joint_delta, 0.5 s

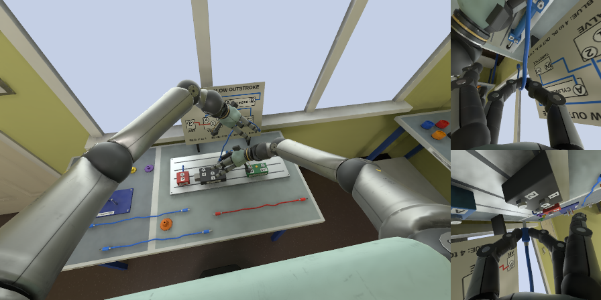R joints 45 33 -73 61 -29 20 -40, 637 -85 110, 31 77 -55, -85 49 20, 7, tips 0 -14 144, 23 84 143, 0 10 146, -23 78 145. L joints 65 -1 -61 57 -57 -27 -30, 685 -174 303, 34 -51 -79, 86 50 5, 0, tips 0 3 145, 23 -78 145, 0 -7 148, -23 -77 145. Torso joints 926. Base. Camera 131 -15 845, 61 -11 -79, -18 -98 0

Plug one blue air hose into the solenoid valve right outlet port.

R494514494549514424496493t500526486i500504497m500461473r500500500 L486517500535497490510500t500472481i500500500m500544465r500500500 B500500500
